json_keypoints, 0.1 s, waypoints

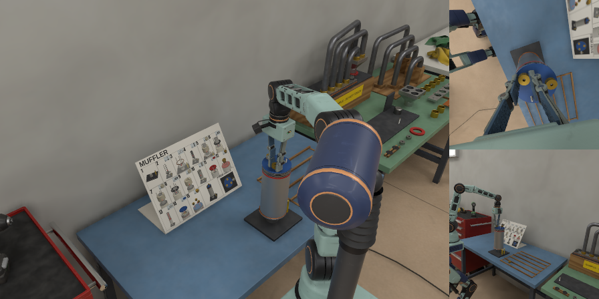R 401 -214 311, 0 -1 -100, 100 -6 0, 23. Base. Camera -304 685 1144, 60 -56 -57, -68 -73 0
{"arm": {"points": [400.9, -212.6, 430.8, 379.3, -212.5, 310.8, 422.4, -214.9, 310.8]}, "base": [0.0, 0.0, 0.000]}

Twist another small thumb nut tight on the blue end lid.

{"arm": {"points": [401.0, -212.8, 432.1, 391.5, -199.9, 312.0, 410.9, -227.1, 312.2]}, "base": [0.1, -0.4, 0.000]}
